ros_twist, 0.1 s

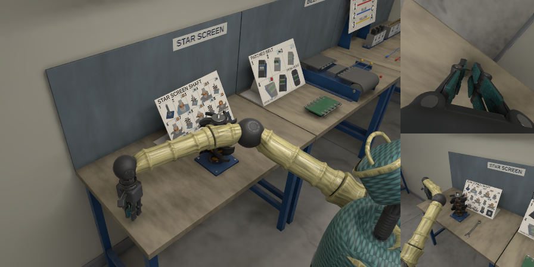R 855 176 40, 0 0 -100, 100 -1 0, 14. Base. Camera 212 806 1062, 39 -70 -60, -87 -49 0

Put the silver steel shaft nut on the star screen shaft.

twist: {linear: {x: -0.021, y: -0.173, z: 0.173}, angular: {x: 0.09, y: 0.02, z: 0.14}}
gripper: {position: 0.000}
cmd_vel: {linear: {x: 0.000, y: 0.000}, angular: {z: 0.00}}
